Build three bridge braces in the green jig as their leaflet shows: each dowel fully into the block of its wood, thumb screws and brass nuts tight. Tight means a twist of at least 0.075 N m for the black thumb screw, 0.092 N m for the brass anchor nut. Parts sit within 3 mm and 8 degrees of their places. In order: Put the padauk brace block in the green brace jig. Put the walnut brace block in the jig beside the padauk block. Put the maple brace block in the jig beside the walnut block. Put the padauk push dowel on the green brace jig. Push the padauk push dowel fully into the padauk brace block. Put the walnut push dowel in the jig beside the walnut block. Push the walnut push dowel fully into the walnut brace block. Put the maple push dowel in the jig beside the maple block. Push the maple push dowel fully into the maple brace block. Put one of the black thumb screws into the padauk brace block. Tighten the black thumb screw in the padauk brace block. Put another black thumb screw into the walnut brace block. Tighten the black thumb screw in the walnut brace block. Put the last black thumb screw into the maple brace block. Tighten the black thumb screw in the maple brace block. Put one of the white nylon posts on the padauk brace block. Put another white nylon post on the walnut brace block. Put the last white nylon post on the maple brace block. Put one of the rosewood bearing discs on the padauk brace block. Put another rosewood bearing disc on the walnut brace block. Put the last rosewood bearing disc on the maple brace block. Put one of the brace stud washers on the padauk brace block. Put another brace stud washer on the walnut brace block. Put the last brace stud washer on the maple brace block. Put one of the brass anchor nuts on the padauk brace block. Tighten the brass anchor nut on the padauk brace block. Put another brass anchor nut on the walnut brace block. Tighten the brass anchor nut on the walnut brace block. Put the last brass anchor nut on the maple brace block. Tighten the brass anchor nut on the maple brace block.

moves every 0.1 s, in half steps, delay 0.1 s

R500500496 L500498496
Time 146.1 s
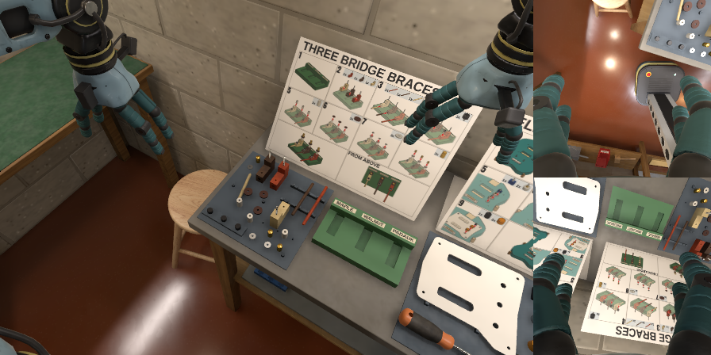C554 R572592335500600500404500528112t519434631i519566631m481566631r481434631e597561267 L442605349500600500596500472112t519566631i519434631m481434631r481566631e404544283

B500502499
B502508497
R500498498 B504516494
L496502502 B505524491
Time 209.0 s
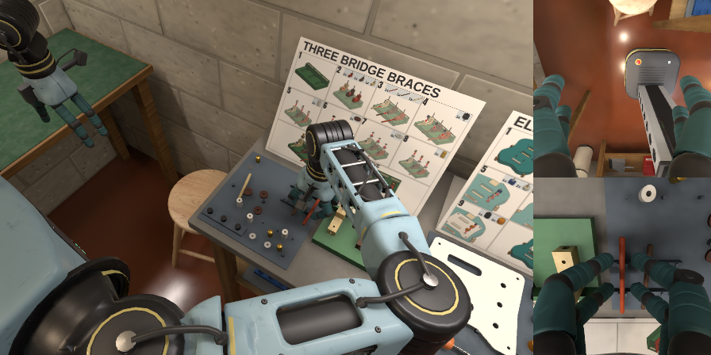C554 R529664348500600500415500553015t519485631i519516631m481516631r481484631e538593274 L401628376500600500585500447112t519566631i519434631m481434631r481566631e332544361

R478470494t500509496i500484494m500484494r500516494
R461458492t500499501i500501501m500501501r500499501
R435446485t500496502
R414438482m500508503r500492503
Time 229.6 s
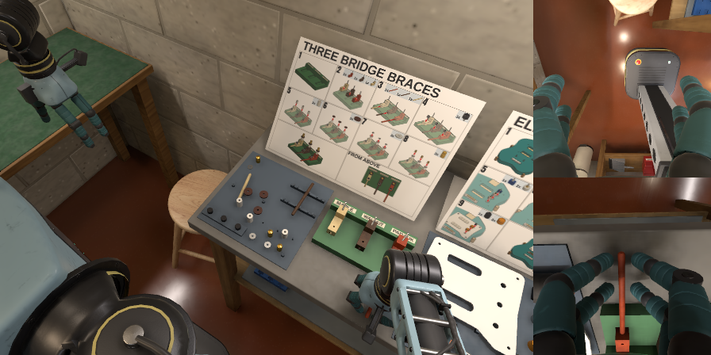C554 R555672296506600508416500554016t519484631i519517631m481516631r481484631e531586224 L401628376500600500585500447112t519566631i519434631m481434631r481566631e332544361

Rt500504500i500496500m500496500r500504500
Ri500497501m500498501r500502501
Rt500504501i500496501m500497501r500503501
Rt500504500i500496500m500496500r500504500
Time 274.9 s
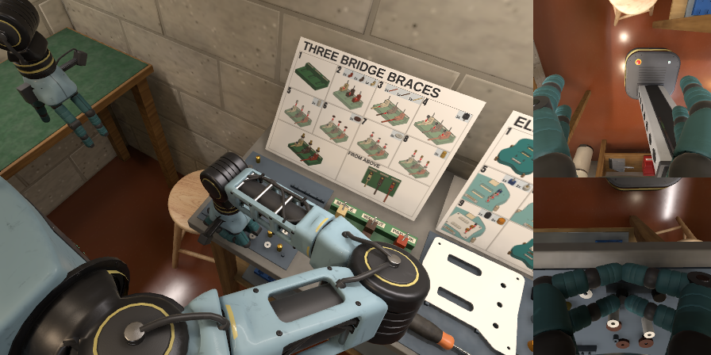C554 R484673336500600500415500553000t519495608i519506608m481510610r481490610e535602281 L401628376500600500585500447112t519566631i519434631m481434631r481566631e332544361

R571444480500480500500
R610442470500470500500
R637450462500464500500
R652460457500460500500
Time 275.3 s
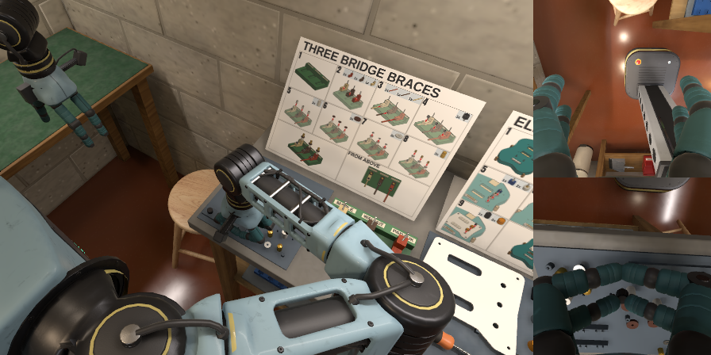C554 R493665334500600500411500545000t519495608i519506608m481510610r481490610e538597273 L401628377500600500585500447112t519566631i519434631m481434631r481566631e332544361

R658470456500458498500
R663476457500456498500
R663482457500456498500
R664486456500456498500
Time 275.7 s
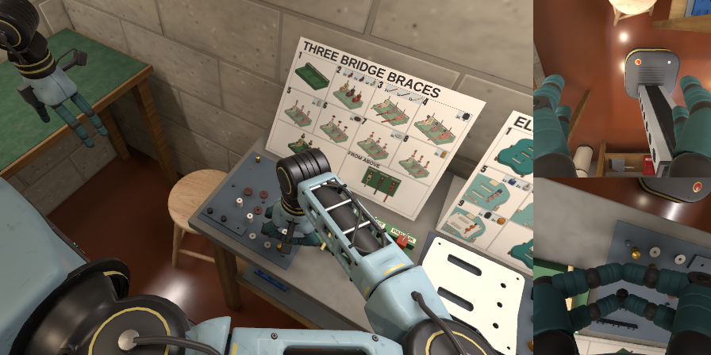C554 R518660327499600500403499523000t519495608i519506608m481510610r481490610e540592254 L401628376500600500585500447112t519566631i519434631m481434631r481566631e332544361

R665492458500456498500
R665498458500456498500e496488470
R663504459500456498500e499488486
R647512462500460498500
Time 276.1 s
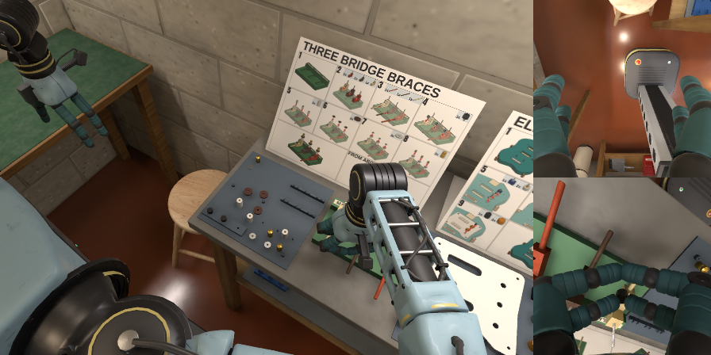C554 R545658320499600500400499499000t519495608i519506608m481510610r481490610e539589245 L401628376500600500585500447112t519566631i519434631m481434631r481566631e332544361

R628518466501466496500
R595524475501474496500
R562528483
R533524491500492498500
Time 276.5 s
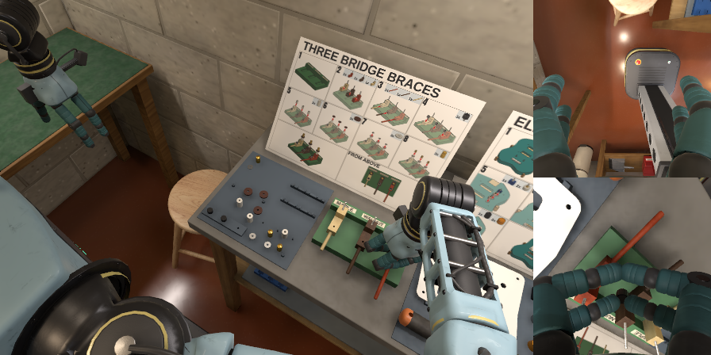C554 R567661315499600500402499478000t519495608i519506608m481510610r481490610e539589245 L401628376500600500585500447112t519566631i519434631m481434631r481566631e332545360

hold
hold
hold
R498500498500500498500
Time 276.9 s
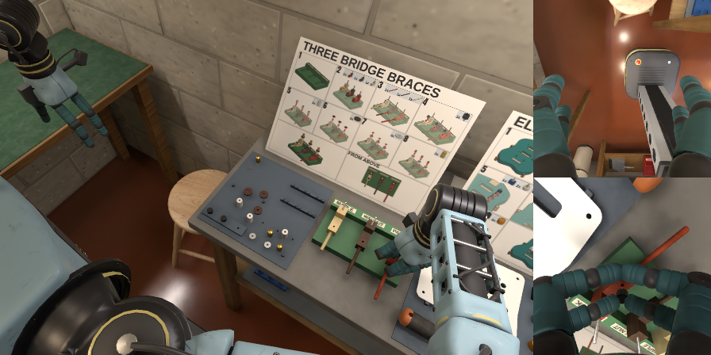C554 R571664314499600500403499475000t519495608i519506608m481510610r481490610e539590247 L401628376500600500585500447112t519566631i519434631m481434631r481566631e332545360

hold
hold
hold
R498502498
R496504499
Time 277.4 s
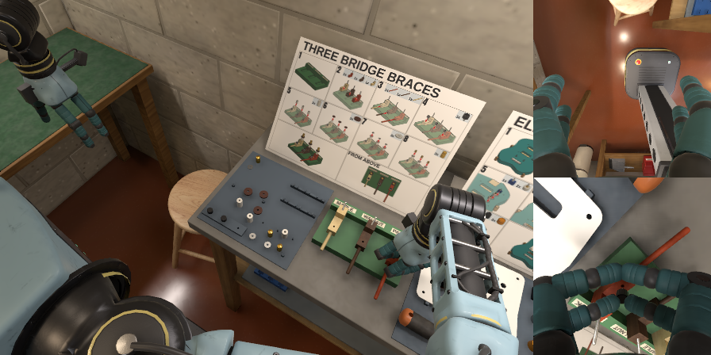C554 R571664314500600500403500475000t519495608i519506608m481510610r481490610e539590247 L401628376500600500585500447112t519566631i519434631m481434631r481566631e332545360

R496508501502500500500
R496508501
R498510498
R498508498
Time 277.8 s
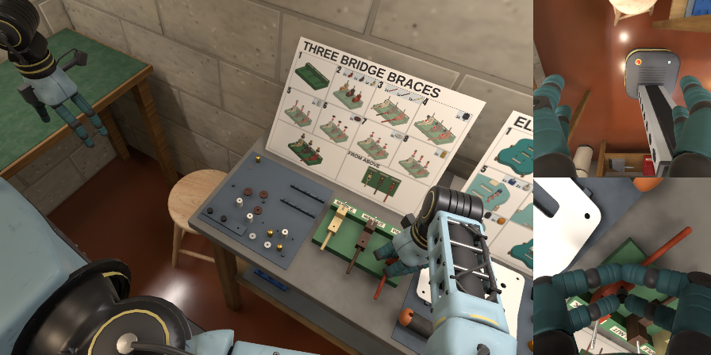C554 R571665314500600500403500475000t519495608i519506608m481510610r481490610e539590247 L401628376500600500585500447112t519566631i519434631m481434631r481566631e332545360

R498508498
R498508500
hold
hold
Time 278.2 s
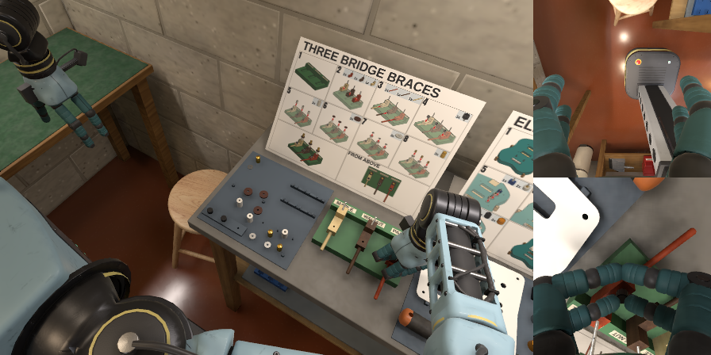C554 R571667314500600501403500475000t519495608i519506608m481510610r481490610e539591247 L401628376500600500585500447112t519566631i519434631m481434631r481566631e332545360

R498498498
hold
hold
hold
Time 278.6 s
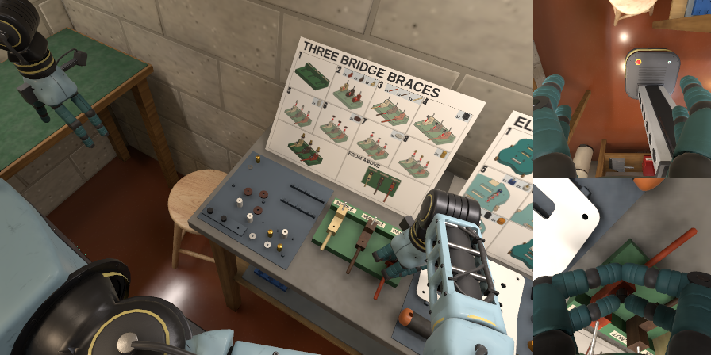C554 R571667314500600501403500475000t519495608i519506608m481510610r481490610e539591247 L401628376500600500585500447112t519566631i519434631m481434631r481566631e332545360

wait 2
R496498499498512500500
R494498499498528500500m500491493r500509493
R487498499498562500500
R482498500500596500500t500503498m500491494r500509494
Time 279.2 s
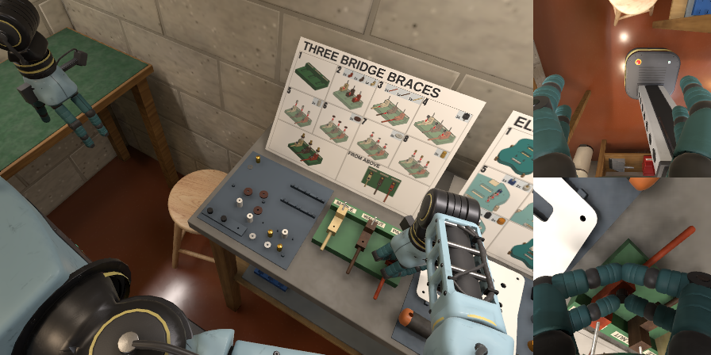C554 R571667314500600500402500480000t519495608i519506608m481510610r481490610e539591247 L401628376500600500585500447112t519566631i519434631m481434631r481566631e332545360

R478500503500620500500
R479500507500630500500
R480500511500634500500r500508494
R483500514500634500500i500495497
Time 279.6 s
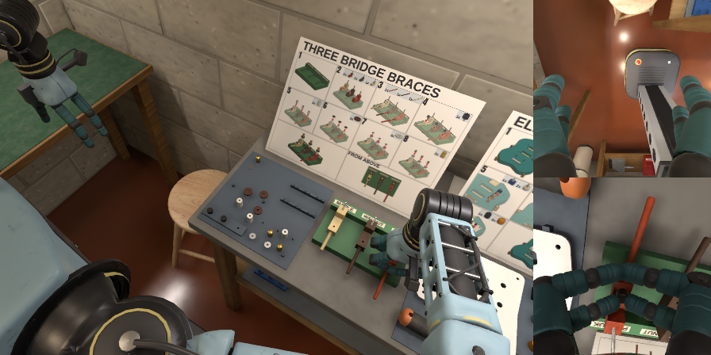C554 R568667314500600500408500539000t519494608i519506608m481510610r481490610e539591246 L401628376500600500585500447112t519566631i519434631m481434631r481566631e332545360

R485500516500626502500e503498514
R489500515500612502500
R492500512500586502500i500495496
R495500507500560500500m500492494
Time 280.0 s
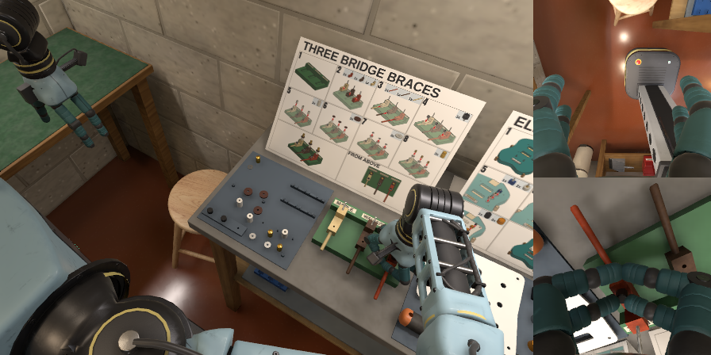C554 R566667317500600500456500590000t519494608i519506608m481510610r481490610e539591248 L401628376500600500585500447112t519566631i519434631m481434631r481566631e332544360

R497500505500534500500t500500498i500498497m500494495r500506495
Rt500496500i500503500m500499498r500501498
Rt500494501i500506501m500503499r500498499
Rt500494501r500498499
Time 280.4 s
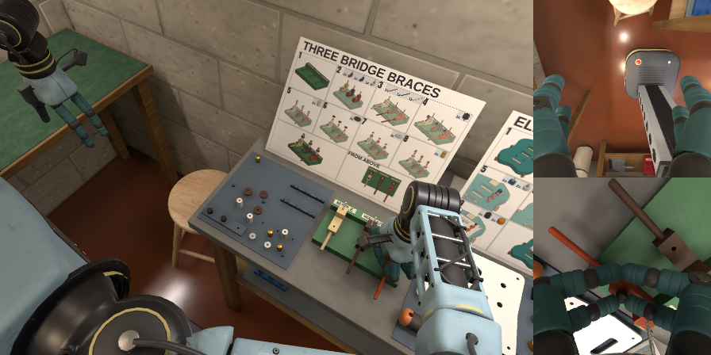C554 R565667318500600500481500598000t519493608i519507608m481510610r481490610e539591249 L401628376500600500585500447112t519566631i519434631m481434631r481566631e332544360

Ri500504501m500503500r500497500
R498498498500498500500r500498500
R499498496500486500500r500499500
R500498492500466500500
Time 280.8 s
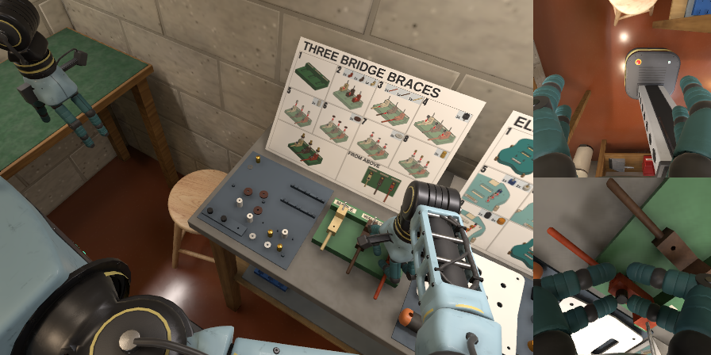C554 R565667318500600500482500598008t519487609i519512609m481513609r481487609e539591249 L401628376500600500585500447112t519566631i519434631m481434631r481566631e332544360

R503500487500426500500
R508500482500388500500
R512500481500362500500
R517498482500350500500
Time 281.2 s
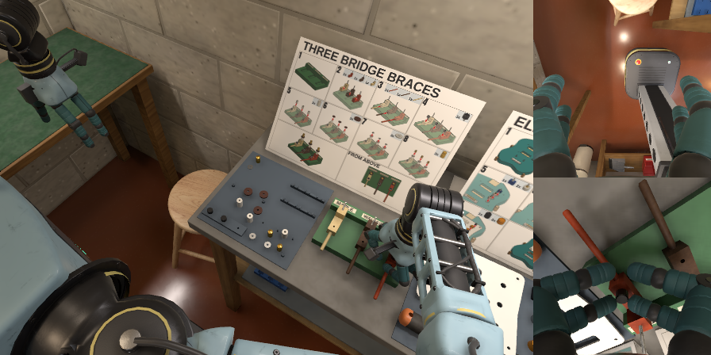C554 R566667316499600500450500586009t519487609i519512609m481513609r481487609e539591248 L401628376500600500585500447112t519566631i519434631m481434631r481566631e332544360

R520498488500344500500e500496498
R521498491500348500500t500505500i500495500m500495500r500505500e501494504
R518498496500372500500
R512498499500406500500t500505500i500495500m500495500r500505500
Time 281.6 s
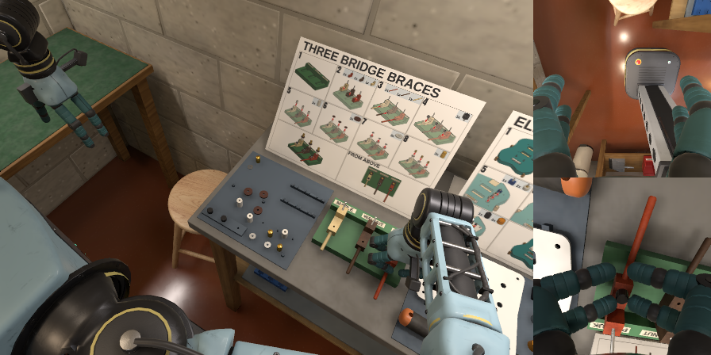C554 R569667314499600500402499519007t519488609i519511609m481512609r481488609e539591247 L401628376500600500585500447112t519566631i519434631m481434631r481566631e332545360

R504500499500456498500t500505500i500495500m500501500r500499500
R496500499500506498500t500500499i500499500m500498499r500502499
R487500499500564498500t500500499i500498498m500496497r500504497
R480500500500610500500t500501498i500497497m500495497r500505497
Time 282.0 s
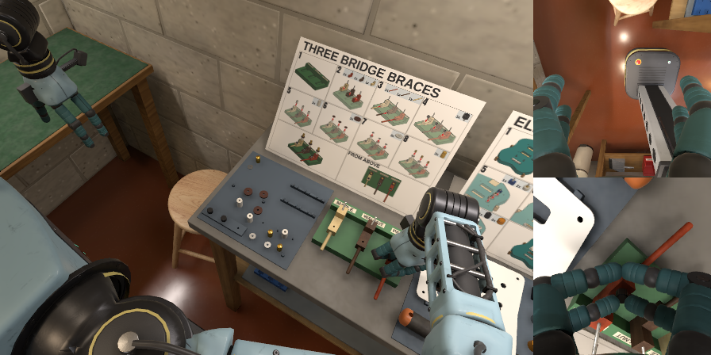C554 R571667314500600499401500483000t519493609i519507610m481510609r481490609e539591248 L401628376500600500585500447112t519566631i519434631m481434631r481566631e332545360

R477500505500638500500
R477500509500650500500i500497498
R480500512500654500500i500497497m500494496r500506496e502498508
R481500516500650500500t500502499r500507496e503496514
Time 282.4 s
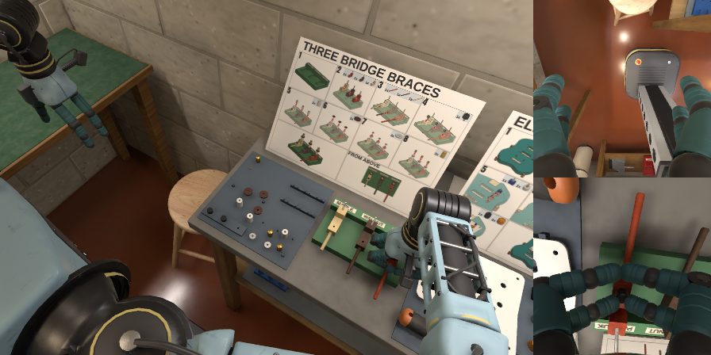C554 R568667315500600500413500549000t519493608i519506608m481510609r481490609e539591247 L401628376500600500585500447112t519566631i519434631m481434631r481566631e332545360

R487500515500628500500t500502498i500496496m500493495r500507495
R490500512500596500500i500496497r500508495
R495500507500558500500t500502498
Rt500502499
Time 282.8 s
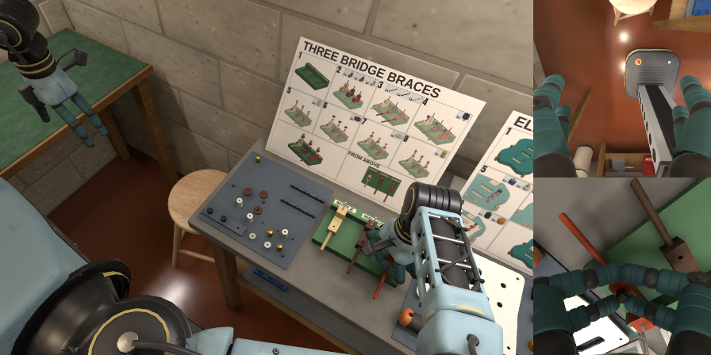C554 R565667317500600500470500595000t519493607i519505607m481510609r481490609e539591249 L401628376500600500585500447112t519566631i519434631m481434631r481566631e332545360

hold
hold
hold
hold
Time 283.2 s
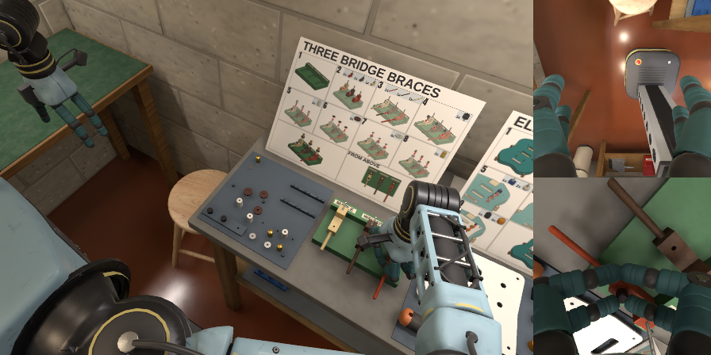C554 R565667318500600500482500598000t519493607i519505607m481510609r481490609e539591249 L401628376500600500585500447112t519566631i519434631m481434631r481566631e332545360

R499500496500486500500i500497498r500507496
R500500492500466500500t500499500i500501499m500497497r500503497
R503500487500426500500t500495501i500506501m500501499r500499499
R506500482500388500500t500494502i500507502m500503500r500498500
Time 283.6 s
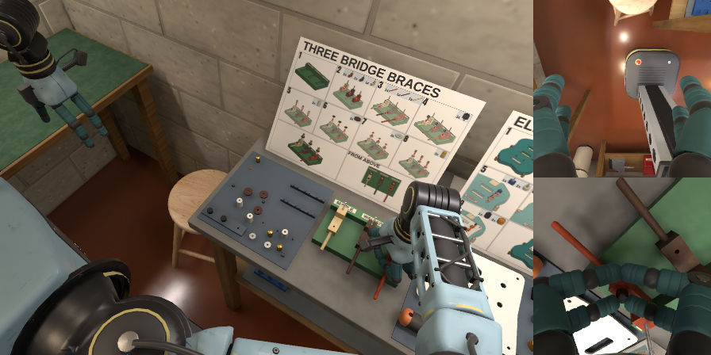C554 R565667317500600499471500596000t519492608i519506607m481510609r481490609e539591249 L401628376500600500585500447112t519566631i519434631m481434631r481566631e332545360

R512498481500362502500r500497500
R517498484500350502500t500498501i500503501m500503501
R520498488500346500500m500501500r500499500
R521498491502348500500t500505500i500495500m500495500r500505500e500498502
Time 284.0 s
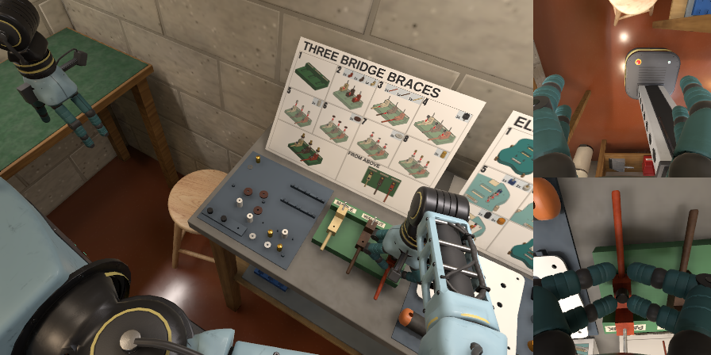C554 R568667315499600500413500549009t519487609i519512609m481513609r481487609e539591247 L401628376500600500585500447112t519566631i519434631m481434631r481566631e332545360

R518498496502372500500m500495500r500505500e501498506
R512498499500406500500t500505500i500495500m500495500r500505500e502496510
R504500499500456498500t500505500i500495500m500501500r500499500
R498500498500506498500t500501499i500499499m500498498r500503498
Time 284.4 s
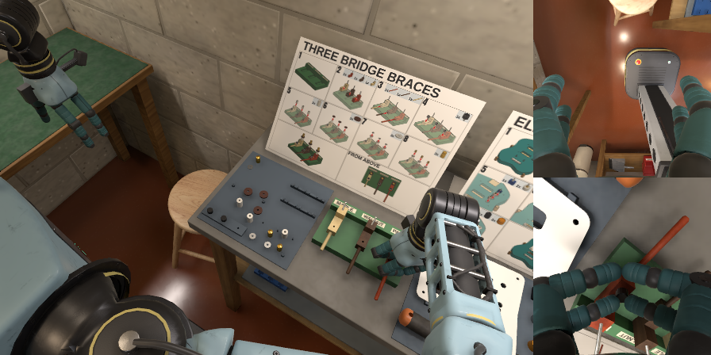C554 R571667314499600500401499484000t519492609i519507609m481510610r481490610e539591247 L401628376500600500585500447112t519566631i519434631m481434631r481566631e332545360

R487500499500564498500t500501498i500498497m500495497r500505497
R480500500500610500500i500498497
R476500503500638500500t500501498i500497497m500495497r500505497
R477500507500650500500m500494496r500506496
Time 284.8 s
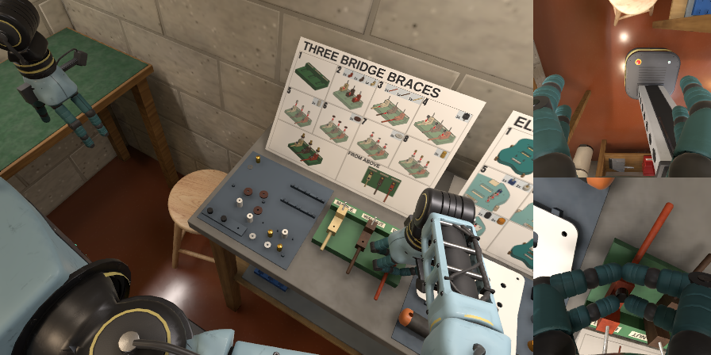C554 R569667314500600500402500520000t519493608i519506608m481510609r481490609e539591247 L401628376500600500585500447112t519566631i519434631m481434631r481566631e332545360

R478500513500654500500t500502499i500497498
R481500516500650500500t500502498i500496497m500493495r500507495e503498514
R487500515500628502500
R490500512500594502500
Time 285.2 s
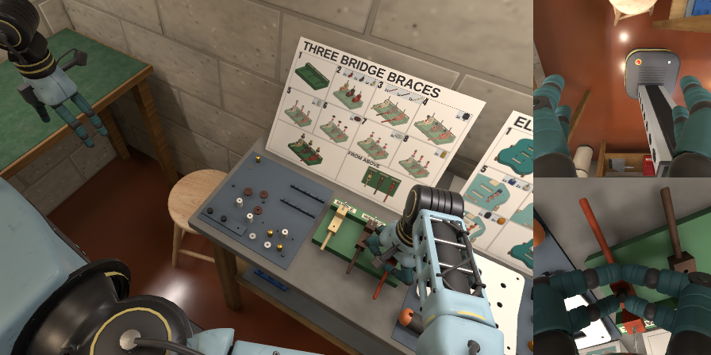C554 R566667316500600500450500587000t519494607i519506607m481510609r481490609e539591247 L401628376500600500585500447112t519566631i519434631m481434631r481566631e332545360

R495500505500544502500t500500499i500499498m500495496r500505496
R498500498500494500500t500497501i500503501m500500498r500501498
R504500489500436500500t500494502i500507502m500503500r500498500
R506500482500390500500r500497500
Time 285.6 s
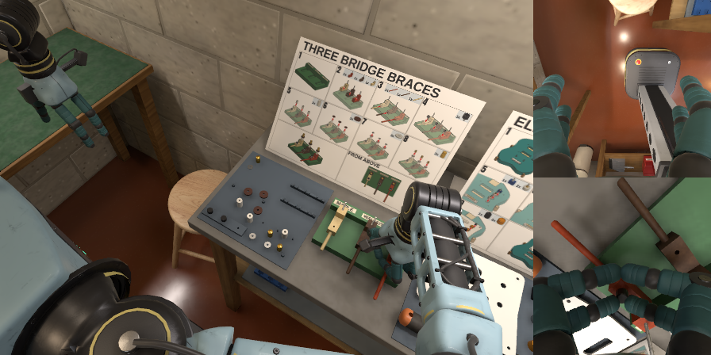C554 R565667317500600500470500595000t519492608i519507607m481510609r481490608e539591249 L401628376500600500585500447112t519566631i519434631m481434631r481566631e332545360

R512498481500362500500m500503501r500497501
R517498482500350500500
R520498488500346500500
R521498491500350500500t500505500i500495500m500495500r500505500e501496504
